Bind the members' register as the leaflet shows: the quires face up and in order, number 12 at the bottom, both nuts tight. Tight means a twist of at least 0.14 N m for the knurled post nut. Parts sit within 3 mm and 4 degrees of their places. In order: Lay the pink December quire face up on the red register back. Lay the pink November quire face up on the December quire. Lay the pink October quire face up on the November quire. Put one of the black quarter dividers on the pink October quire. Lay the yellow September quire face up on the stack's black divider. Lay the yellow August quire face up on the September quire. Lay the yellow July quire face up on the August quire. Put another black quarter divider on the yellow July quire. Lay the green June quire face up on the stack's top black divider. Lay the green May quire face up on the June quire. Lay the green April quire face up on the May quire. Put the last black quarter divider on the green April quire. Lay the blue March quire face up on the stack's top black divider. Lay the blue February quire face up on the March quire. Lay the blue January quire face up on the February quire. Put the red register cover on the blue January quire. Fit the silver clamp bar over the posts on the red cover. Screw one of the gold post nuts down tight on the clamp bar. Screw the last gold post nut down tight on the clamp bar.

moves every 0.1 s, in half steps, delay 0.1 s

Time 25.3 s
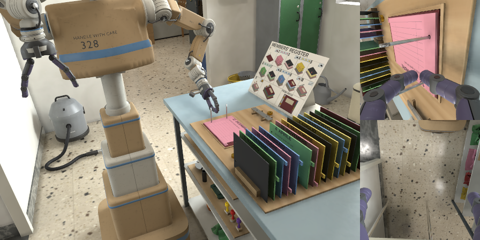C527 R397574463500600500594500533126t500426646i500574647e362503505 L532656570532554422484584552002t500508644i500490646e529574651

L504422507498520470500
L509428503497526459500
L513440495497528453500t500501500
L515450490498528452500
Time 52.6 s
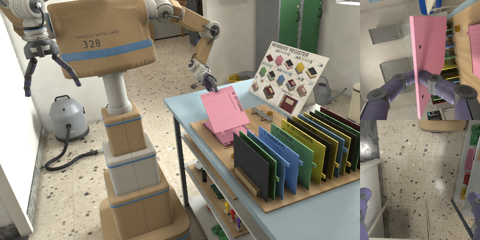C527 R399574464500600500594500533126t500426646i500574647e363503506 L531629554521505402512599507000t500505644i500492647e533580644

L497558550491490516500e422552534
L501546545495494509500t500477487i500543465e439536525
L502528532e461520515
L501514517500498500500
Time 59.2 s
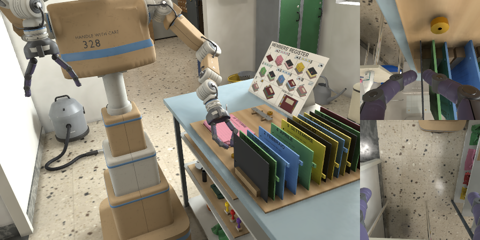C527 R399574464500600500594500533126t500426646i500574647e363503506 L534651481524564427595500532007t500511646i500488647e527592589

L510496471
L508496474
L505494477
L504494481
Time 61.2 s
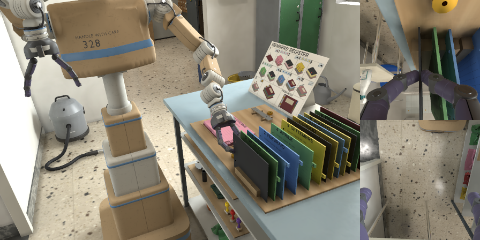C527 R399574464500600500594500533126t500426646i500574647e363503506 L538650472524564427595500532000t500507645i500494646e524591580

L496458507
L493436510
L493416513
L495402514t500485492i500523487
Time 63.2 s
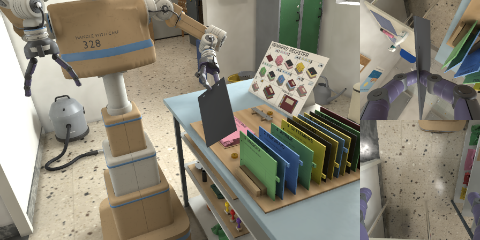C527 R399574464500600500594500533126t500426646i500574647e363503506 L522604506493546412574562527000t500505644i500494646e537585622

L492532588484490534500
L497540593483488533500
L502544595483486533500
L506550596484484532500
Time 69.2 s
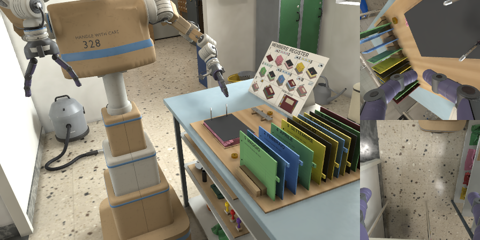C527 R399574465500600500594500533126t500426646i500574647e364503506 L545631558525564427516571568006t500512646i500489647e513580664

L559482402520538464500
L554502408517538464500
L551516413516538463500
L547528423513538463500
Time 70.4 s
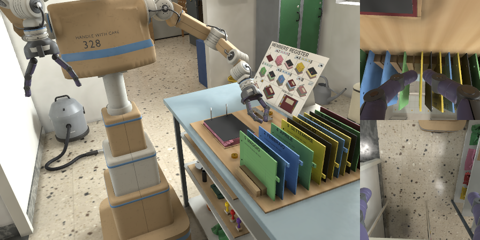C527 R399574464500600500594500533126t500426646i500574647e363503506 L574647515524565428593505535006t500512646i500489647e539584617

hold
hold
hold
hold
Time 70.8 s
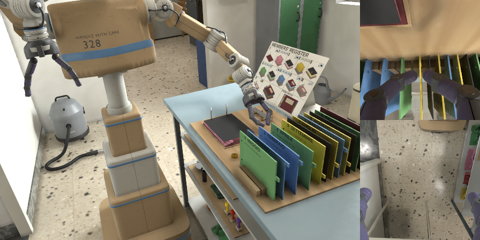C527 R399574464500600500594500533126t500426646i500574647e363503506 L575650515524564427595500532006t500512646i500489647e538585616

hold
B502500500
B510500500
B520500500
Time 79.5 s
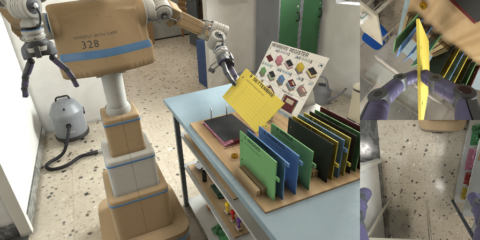C527 R397574463500600500594500533126t500426646i500574647e361503505 L547611531520555419559560554000t500507645i500493646e532579642

L463526534471486519500
L466526534470488521500
L469528534470488521500
L471528533472490521500
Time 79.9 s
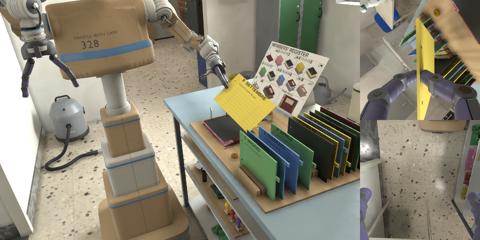C527 R397574463500600500594500533126t500426646i500574647e362503505 L540617538521540411543578545000t500506645i500493647e510593652

L473530532472490521500t500473483
L476530535470490521500
L477530536470490521500
L477532536470490524500
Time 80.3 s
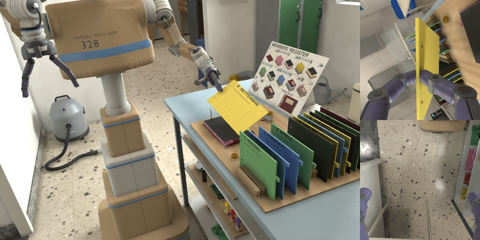C527 R397574463500600500594500533126t500426646i500574647e362503505 L536623545523524406527591530000t500506645i500493647e491598657

L480534536471492522500
L483536544471492522500
L483544553472492521500i500543465
L488548560475494518500
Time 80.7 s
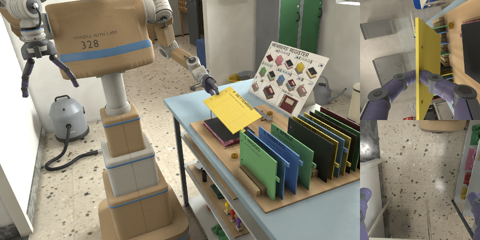C527 R397574463500600500594500533126t500426646i500574647e362503505 L532631553526509404510599512000t500506645i500493647e478599658

L494548562481496515500
L499540557488498510500
L501528542
L501512523497500500500
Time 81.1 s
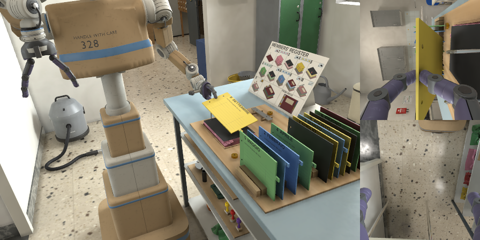C527 R397574463500600500594500533126t500426646i500574647e362503505 L531640565529500404500600500000t500506645i500492647e475599658

hold
Lt500474484i500544464
hold
L499498501
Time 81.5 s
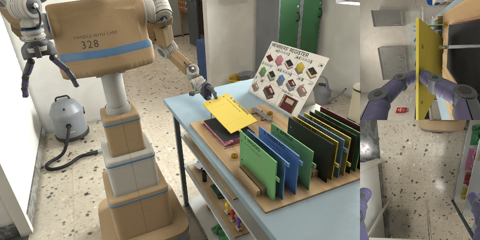C527 R397574463500600500594500533126t500426646i500574647e362503505 L531642567529500404500600500000t500506645i500492647e476599658

L501500499500506500500
L503502497499514501500
L507502496497520503500
L508504497499522504500
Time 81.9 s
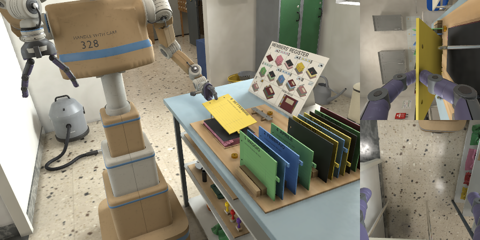C527 R397574463500600500594500533126t500426646i500574647e362503505 L532642566522499403499600499000t500506645i500493647e480599658

L507504496499522504500
L506502497499518504500
L501504499499512501500
L499506501
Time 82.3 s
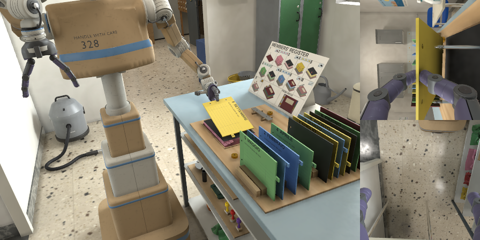C527 R397574463500600500594500533126t500426646i500574647e362503505 L534644565508499400496600499000t500506645i500492647e493598656

L496510502t500475485i500544463
L497510503
L499506501
hold
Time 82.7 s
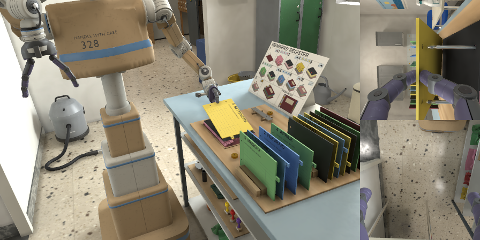C527 R397574463500600500594500533126t500426646i500574647e362503505 L533646565507499400496600499000t500506645i500493647e494599655

hold
L497496500
hold
L497498500
L500502500
L500504500
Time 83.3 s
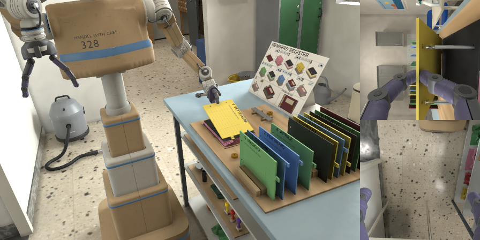C527 R397574463500600500594500533126t500426646i500574647e362503505 L533647565507499400496600499000t500506645i500493647e495599654

L499506501
L497506500
L497504500
hold
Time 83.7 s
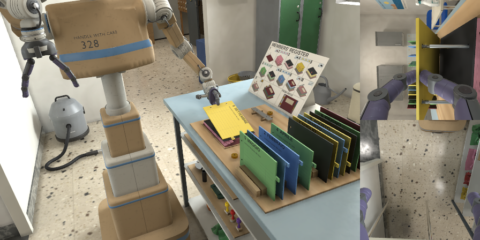C527 R397574463500600500594500533126t500426646i500574647e362503505 L534649565507499400496600499000t500506645i500493647e496599653

hold
L497498500
hold
L497500500t500481490i500536474
L497512500504500501500t500493497i500514493
L499522499510500504500t500501500i500499500
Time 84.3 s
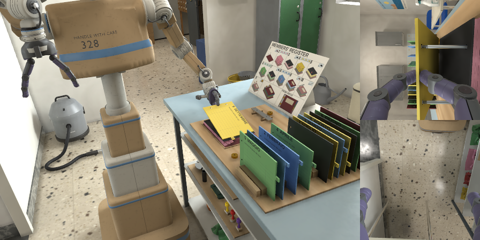C527 R397574463500600500594500533126t500426646i500574647e362503505 L534650565507499400496600499000t500506645i500492647e496600652

L500522497520500508500t500503500i500497500
L500516497530500509500t500503500
L500512497534500510500
L499512499536500512500
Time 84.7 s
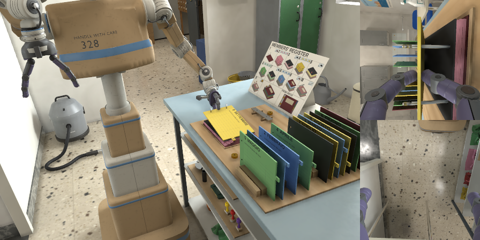C527 R397574463500600500594500533126t500426646i500574647e362503505 L534655564507516402490598515004t500510645i500489647e496599654

L499512501531500510500
L499510504527500509500
L493504513517500505500t500500499
L490498526507500501500
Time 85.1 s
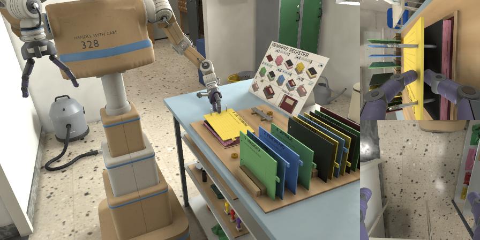C527 R397574463500600500594500533126t500426646i500574647e362503505 L534658565505537407483592536005t500510645i500489647e496596657

L488490530
L490480529
L492460529498502493500t500499501i500499500
L498438526498504484500t500500501
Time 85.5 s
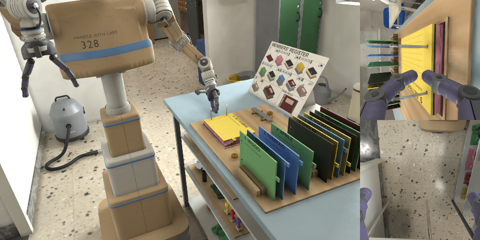C527 R397574463500600500594500533126t500426646i500574647e362503505 L532656570505538408483591537005t500510644i500489647e494592662

L512428511499506469500t500501501i500499499
L525428494500508456500
L539440476501510449500
L551456466505510447500t500501501
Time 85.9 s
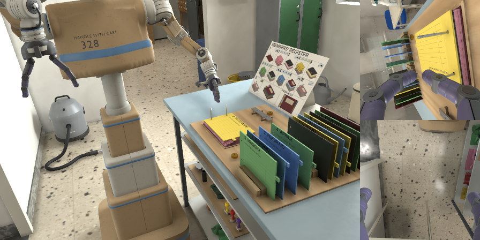C527 R397574464500600500594500533126t500426646i500574647e362503505 L536642572510537408508592538006t500511645i500488646e492585668

L562472457510510449500
L568484454514512450500
L573494454518512451500
L575500455521514451500
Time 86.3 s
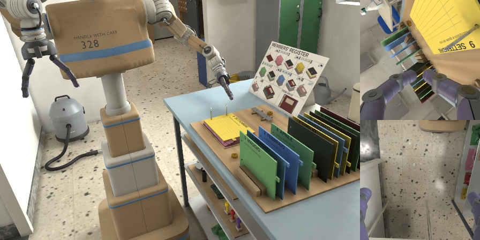C527 R397574463500600500594500533126t500426646i500574647e362503505 L550638562516540410544579543007t500512646i500488646e502585665

L574508459524516454500
L571512462526516458500
L571516465527518459500
L568518468528520458500
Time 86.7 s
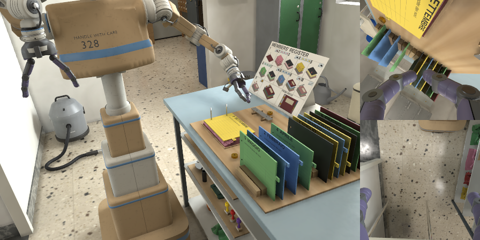C527 R397574463500600500594500533126t500426646i500574647e362503505 L567641553520549415572552547007t500512646i500488646e518585655

L563518471528522458500
L560518474528522461500
L557520477526520464500
L556520478524520468500
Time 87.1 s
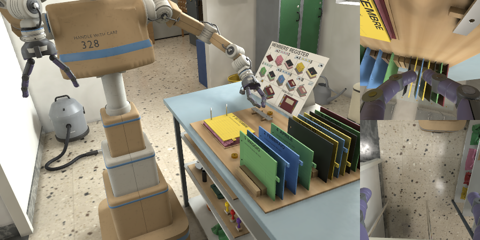C527 R397574463500600500594500533126t500426646i500574647e362503505 L581646547522559422590519540007t500512646i500488646e531581643

L549516480519516477500
L539512482512510484500
L521506489
L504498498503500497500
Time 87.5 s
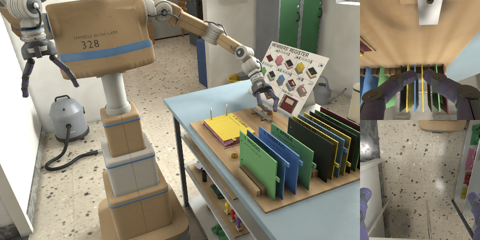C527 R397574463500600500594500533126t500426646i500574647e361503505 L591650543524564427595501531007t500512646i500488646e537580630

hold
L496496502
hold
hold
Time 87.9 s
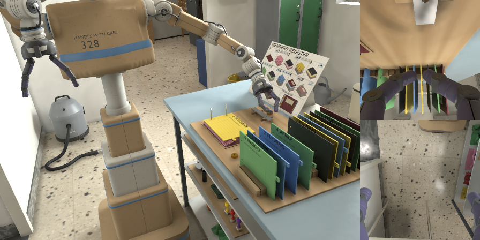C527 R397574463500600500594500533126t500426646i500574647e361503505 L592650543524564427595500532007t500512646i500488646e538580629

B504500500
B512500500
B520500500
B527499500
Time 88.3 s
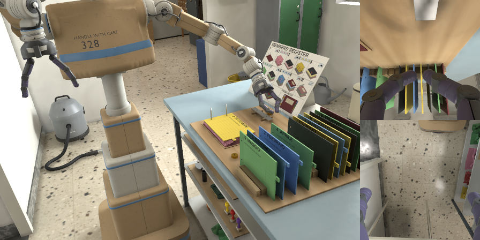C527 R398573461500600500594500533126t500426646i500574647e362503503 L592650540524564427595500532007t500512646i500488646e538580626

B534499500
B538500500
B540500500
B542499500
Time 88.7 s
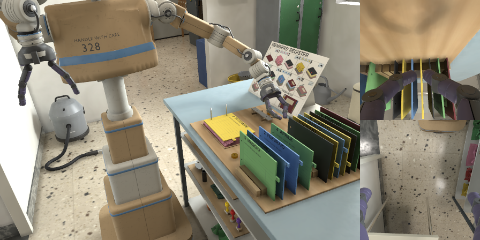C527 R403574446500600500594500533126t500426646i500574647e367503490 L597651525524564428595500532007t500512646i500488646e543580614

B540499500
B536499500
B531500500
B525500500
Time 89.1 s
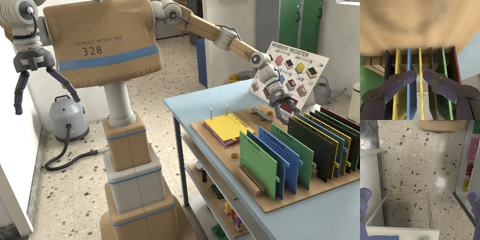C527 R408574431500600500594500533126t500426646i500574647e371503474 L602651510524565428595500532007t500512646i500488646e548580598

B517500500
hold
hold
hold
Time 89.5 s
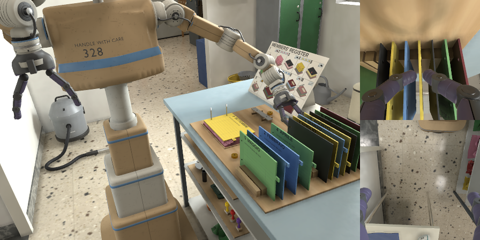C527 R410573426500600500594500533126t500426646i500574647e373503467 L604651505524564428595500532007t500512646i500488646e550580592

hold
hold
hold
hold
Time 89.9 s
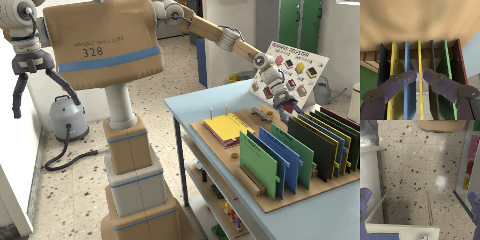C527 R410574426500600500594500533126t500426646i500574647e374503467 L604651505524564428595500532007t500512646i500488646e550580591

hold
L501494487
L508492471
L509492467
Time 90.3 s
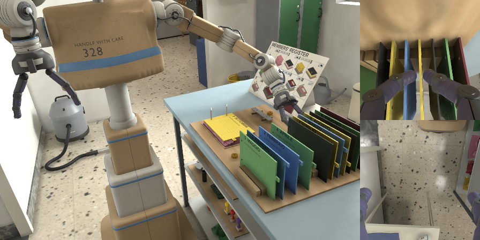C527 R410574426500600500594500533126t500426646i500574647e374503467 L605650503524564427595500532007t500512646i500488646e550580590

L506494470
L505496477
L501496484
L498494493i500500501
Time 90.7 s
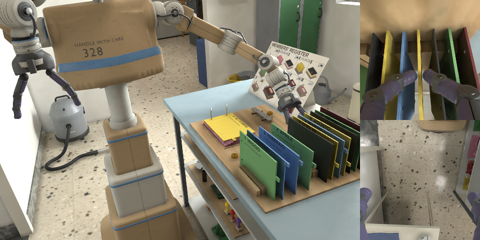C527 R410574426500600500594500533126t500426646i500574647e374503467 L607650497524564427595500532006t500511646i500489646e551581583

L497494500
Lt500502500i500499501
hold
hold
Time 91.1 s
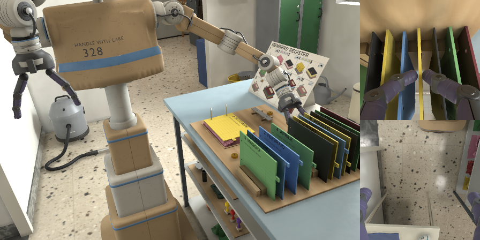C527 R410574426500600500594500533126t500426646i500574647e374503467 L607650497524564428595500532005t500511646i500490646e551581582

Li500498501
Lt500497501i500504501
Li500505500
Lt500496500i500506499
Lt500494497i500509495
Lt500483490i500525485
Lt500473483i500538472
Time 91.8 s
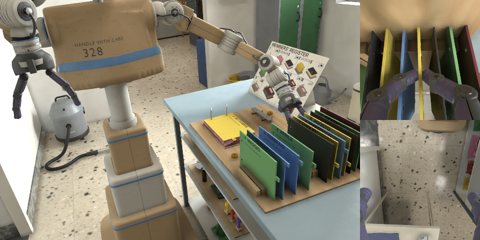C527 R410574426500600500594500533126t500426646i500574647e374503467 L607650496524564428595500532000t500509646i500492647e551581582

L497492503t500471481i500541469
L496474504
L493454507503500500500
L493434510506500503500t500473482
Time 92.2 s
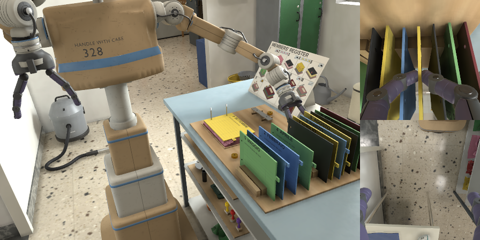C527 R410574426500600500594500533126t500426646i500574647e374503467 L607647497524565428595500532000t500507645i500493646e552580583

L495420511506500503500
L495416511506500503500
L493418510506500503500
L493426510506500503500
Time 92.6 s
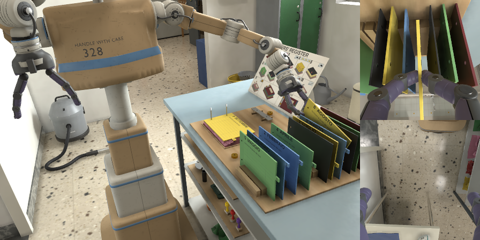C527 R410574426500600500594500533126t500426646i500574647e374503467 L606632499524568431595500532000t500506644i500495645e555571589

L495438509i500537472
L495446509501500501500
L495448509
L496446510
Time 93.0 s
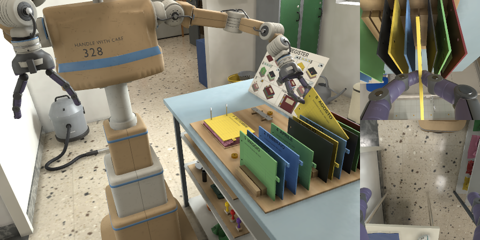C527 R410574426500600500594500533126t500426646i500574647e374503467 L606620500523571433595500532000t500505644i500496645e558561592

L496442510
L493446510
L492454509t500475484i500538470
L493472507
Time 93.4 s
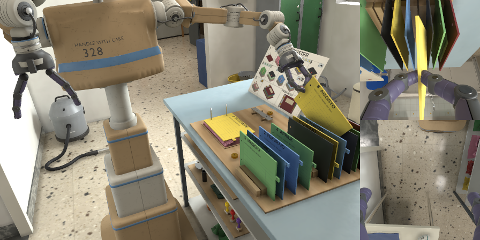C527 R410574426500600500594500533126t500426646i500574647e374503467 L606610501523570433595500532000t500506644i500495646e559556594

hold
L497494503
hold
hold
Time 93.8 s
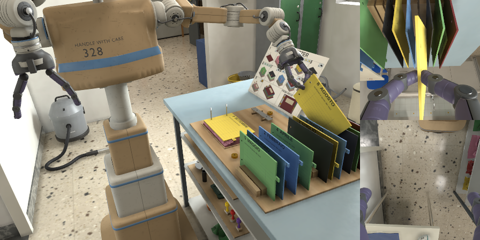C527 R410574426500600500594500533126t500426646i500574647e374503467 L606608502523571433595500532000t500506644i500494646e558556594

hold
hold
L494496503i500541468
hold
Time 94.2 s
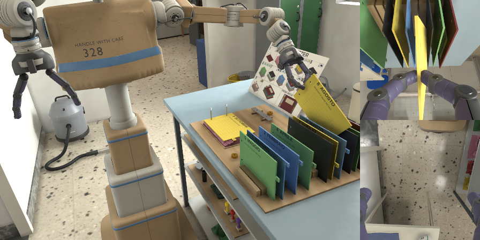C527 R410574426500600500594500533126t500426646i500574647e374503467 L606608501523571433595500532000t500506644i500493646e559556594

L494494503
hold
hold
hold
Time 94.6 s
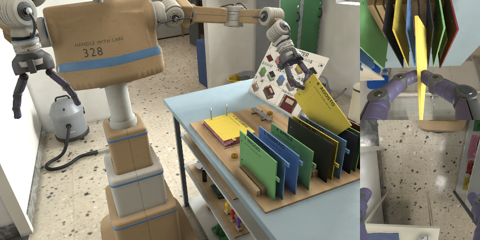C527 R410574426500600500594500533126t500426646i500574647e374503467 L605608501523571433595500532000t500506644i500493646e559556594

B492500500
B478501500
B463501500
L491492516499500499500 B451501500
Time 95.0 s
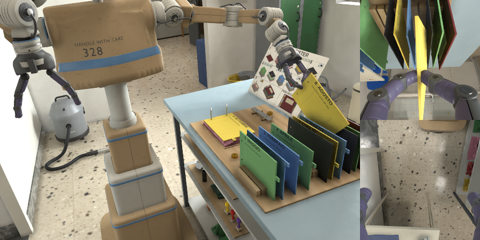C527 R408574430500600501594500533126t500426646i500574647e372503471 L604608506523571433595500532000t500506644i500493646e557556599

B445502500
B442502500
B446501500
B456501500
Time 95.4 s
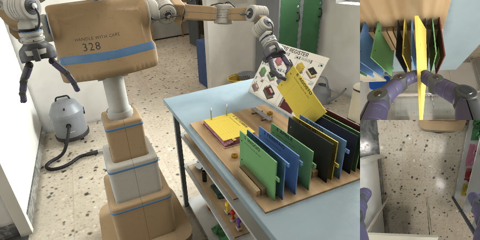C527 R401573454500600500594500533126t500426646i500574647e366503492 L596608530523571433595500532000t500506644i500493646e550556620

B470501501
B485501501
hold
hold
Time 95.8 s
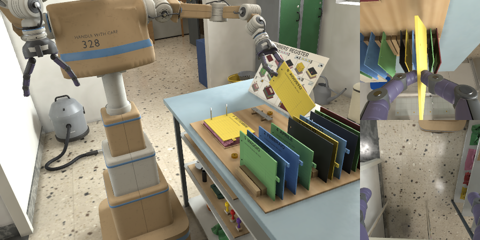C527 R398573464500600500594500533126t500426646i500574647e363504505 L593607540523570433595500532000t500506644i500493646e547555632

hold
hold
hold
hold
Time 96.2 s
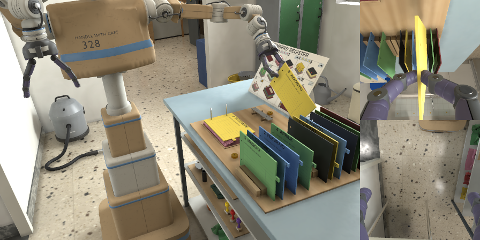C527 R398574463500600500594500533126t500426646i500574647e362503505 L593608539523571433595500532000t500506644i500493646e546556633

hold
hold
L483484506497494503500
L471472511497488506500
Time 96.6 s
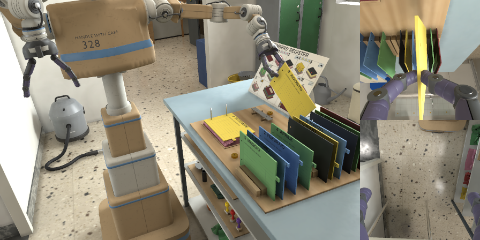C527 R398574463500600500594500533126t500426646i500574647e362503505 L593608539523571433594500533000t500506644i500493646e547556632

L459474506496480510500
L454480493493474513500
L454486485491468516500
L456492483488468516500
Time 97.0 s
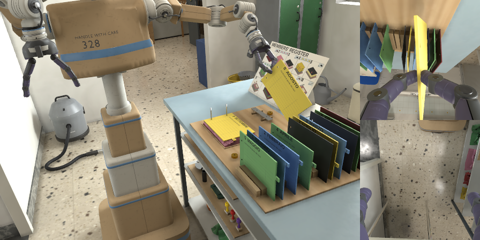C527 R398574464500600500594500533126t500426646i500574647e362503505 L586603539528570434588509547000t500506644i500493646e545561635

R497498503 L454496482485468516500
L451500482485468516500t500475484i500542467
L448502482484468515500
L444504483481470512500
